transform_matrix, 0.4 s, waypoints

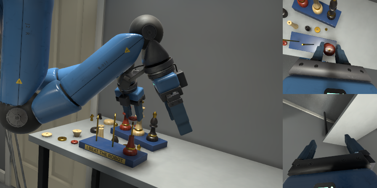R 375 -358 281, 41 -20 -89, 49 87 3, 94. L 501 8 179, 43 19 -88, 41 -91 0, 38. Base. Camera -95 -835 467, 58 79 -19, 81 -57 10
right matrix: -0.768 0.490 0.413 0.375 0.448 0.871 -0.200 -0.358 -0.457 0.031 -0.889 0.281; gripper: 0.094
left matrix: 0.805 0.410 0.428 0.501 0.364 -0.912 0.189 0.008 0.468 0.004 -0.884 0.179; gripper: 0.038
base: 0.000 0.000 0.000

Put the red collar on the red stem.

right matrix: -0.770 0.485 0.415 0.376 0.443 0.874 -0.200 -0.358 -0.460 0.030 -0.888 0.281
left matrix: 0.805 0.410 0.428 0.502 0.364 -0.912 0.189 0.008 0.468 0.004 -0.884 0.174; gripper: 0.029
base: 0.000 0.000 -0.001
